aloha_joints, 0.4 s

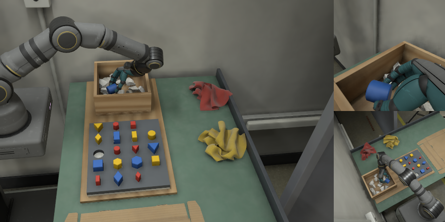R joints -16 55 -6 67 -147 -96 88, 419 159 103, -53 -27 -81, -34 94 -10, 30, tips 13 17 105, 18 59 105, 4 60 105. Torso joints 505. Base. Camera 421 -851 897, 15 72 -67, 99 -16 5
[-0.284, 0.957, -0.108, 1.165, -2.571, -1.682, 1.529, 0.37, 0.013, 0.017, 0.105, 0.018, 0.059, 0.105, 0.004, 0.060, 0.105, 0.505, 0.000, 0.000, 0.000]

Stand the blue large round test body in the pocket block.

[-0.215, 0.716, -0.102, 1.319, -2.591, -1.647, 1.229, 0.19, 0.015, 0.029, 0.102, 0.018, 0.051, 0.104, 0.004, 0.057, 0.104, 0.505, 0.000, 0.000, 0.000]
